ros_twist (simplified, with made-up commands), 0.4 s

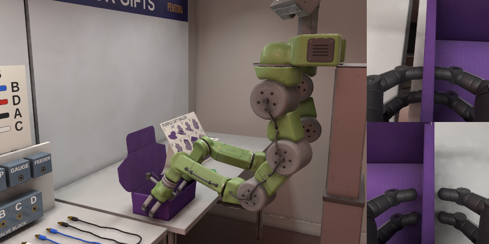R 561 -115 20, 52 2 -86, 4 -100 0, 25, tips 19 -21 131, 18 21 130, -18 21 131, -18 -21 131. L 554 123 22, 52 3 -85, 3 -100 -1, 5, tips 19 11 129, 18 -10 129, -18 -10 129, -18 11 128. Base. Camera -128 1230 635, 43 -88 -20, -90 -44 0

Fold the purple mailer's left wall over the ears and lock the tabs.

right_twist: {linear: {x: -0.001, y: 0.002, z: 0.001}, angular: {x: 0.01, y: 0.00, z: 0.00}}
right_gripper: {position: 0.025}
right_thumb: {thumb_x: 0.000, thumb_y: 0.000, thumb_z: 0.000}
right_index: {index_x: 0.000, index_y: 0.000, index_z: 0.000}
right_middle: {middle_x: 0.000, middle_y: 0.000, middle_z: 0.000}
right_ring: {ring_x: 0.000, ring_y: 0.000, ring_z: 0.000}
left_twist: {linear: {x: 0.000, y: -0.002, z: -0.001}, angular: {x: 0.00, y: 0.00, z: 0.00}}
left_gripper: {position: 0.000}
left_thumb: {thumb_x: 0.000, thumb_y: 0.011, thumb_z: 0.010}
left_index: {index_x: 0.000, index_y: -0.018, index_z: 0.015}
left_middle: {middle_x: 0.000, middle_y: -0.019, middle_z: 0.014}
left_ring: {ring_x: 0.000, ring_y: 0.015, ring_z: 0.011}
cmd_vel: {linear: {x: 0.000, y: 0.000}, angular: {z: 0.000}}
